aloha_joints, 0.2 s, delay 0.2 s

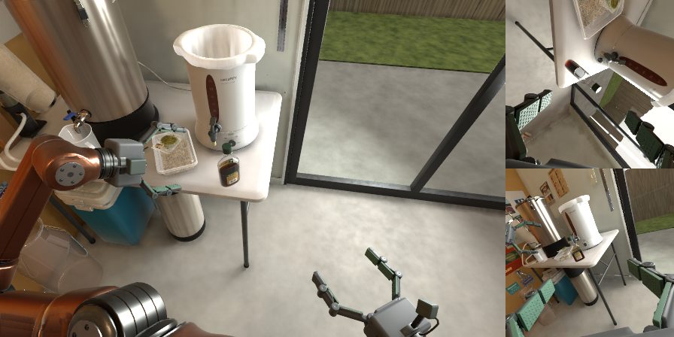R joints 45 34 -34 118 -103 41 -16, 491 141 156, 18 97 -19, 97 -20 -12, 138. L joints -42 41 86 130 -82 70 -78, 323 562 231, 83 8 -55, 47 42 78, 138. Torso joints 214. Camera 188 63 766, 38 52 -76, 81 -59 0
[-0.726, 0.714, 1.493, 2.272, -1.438, 1.220, -1.353, 1.00, 0.781, 0.585, -0.592, 2.059, -1.790, 0.715, -0.276, 1.00, 0.214]

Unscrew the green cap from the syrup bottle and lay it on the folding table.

[-0.849, 1.090, 1.571, 2.198, -1.527, 1.363, -1.606, 0.83, 0.941, 0.262, -0.732, 1.926, -2.235, 0.818, -0.003, 0.98, 0.215]
